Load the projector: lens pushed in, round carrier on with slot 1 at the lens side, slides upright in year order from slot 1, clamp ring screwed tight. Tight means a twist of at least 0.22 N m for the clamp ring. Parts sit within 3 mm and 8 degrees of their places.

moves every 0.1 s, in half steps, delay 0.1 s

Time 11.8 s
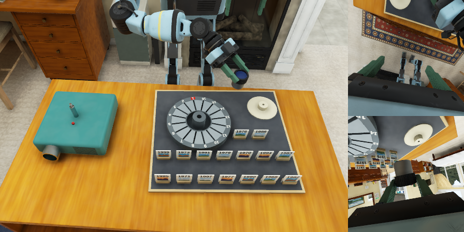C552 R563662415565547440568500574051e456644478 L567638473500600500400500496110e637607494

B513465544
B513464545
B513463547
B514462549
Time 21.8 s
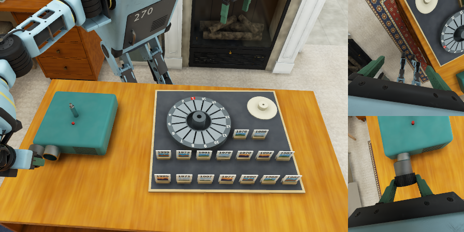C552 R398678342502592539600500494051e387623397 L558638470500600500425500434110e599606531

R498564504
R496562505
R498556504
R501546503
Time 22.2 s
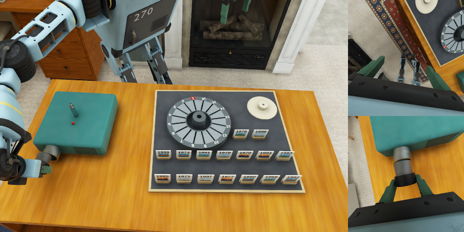C552 R398691343502592540600500493051e388627397 L558638470500600500425500434110e599606531

R501532503
R500520500
R500508500
hold
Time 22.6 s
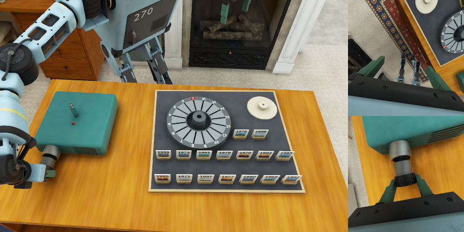C552 R398698343502592540600500493051e389630396 L558638470500600500425500434110e599606531

hold
hold
hold
R501500503
R502500505
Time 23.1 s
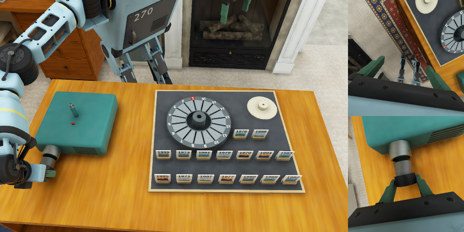C552 R398698343502592539600500493051e389630396 L558638470500600500425500434110e599606531

R501500507
hold
R499500506
R501498507
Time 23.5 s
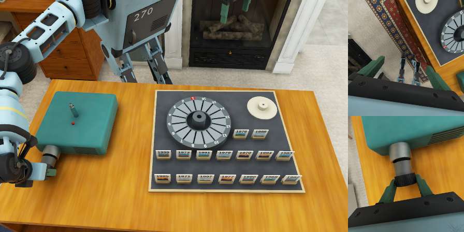C552 R398698344502592539600500493051e388630397 L558638470500600500425500434110e599606531

R501498507
R501498507501500498500
R500498509
R500498509
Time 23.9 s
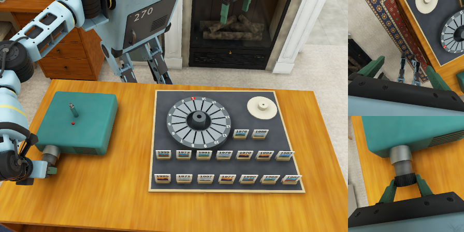C552 R398698346503592540600500493051e385629398 L558638470500600500425500434110e599606531

R500498509
R500498509
R502498510
R501500512
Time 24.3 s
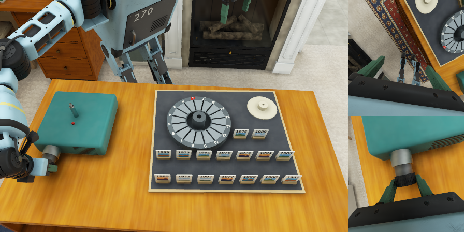C552 R398698348503592540600500493051e383629400 L558638470500600500425500434110e599606531

R499500511
R499500511
R502500510
R502500510
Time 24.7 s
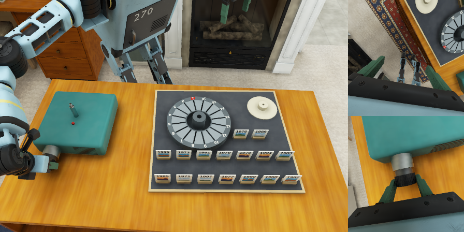C552 R398698350503592540600500493051e380628401 L558638470500600500425500434110e599606531

R503500508
R501500507
R501498507
R501498507
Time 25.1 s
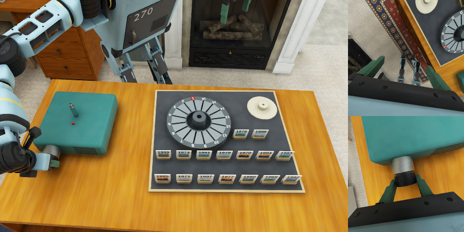C552 R399698352503592540600500493051e379628402 L558638470500600500425500434110e599606531

R499500506
R499500506
hold
hold
